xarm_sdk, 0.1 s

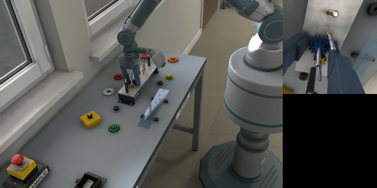R 481 346 65, -9 -3 -100, -94 -34 9, 42. Base. Camera -342 1108 858, 57 -55 -61, -73 -68 -8
arm.set_servo_cartesian([481.0, 346.3, 64.7, 174.6, -0.2, -70.0])
arm.set_gripper_position(399)
base.move(0.0, 0.0, 0.0)

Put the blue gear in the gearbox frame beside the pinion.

arm.set_servo_cartesian([480.9, 346.2, 63.1, 174.4, -0.2, -69.9])
arm.set_gripper_position(545)
